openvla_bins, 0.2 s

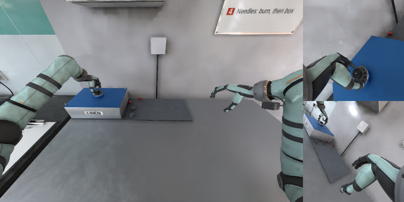R 280 5 417, -25 63 74, -39 -76 51, 62, tips 13 2 105, 18 77 105, 3 77 105. L -319 -61 593, 1 80 61, -12 60 -79, 30, tips 13 -10 105, 13 -68 106, 6 -37 60. Base. Head 1 27. Camera 446, 0 -79 -61

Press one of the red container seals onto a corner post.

128 128 128 128 128 128 196 128 128 128 128 128 128 128 128 128 128 128 128 128 128 128 95 128 128 128 128 128 128 128 128 128 128 128 128 128 128
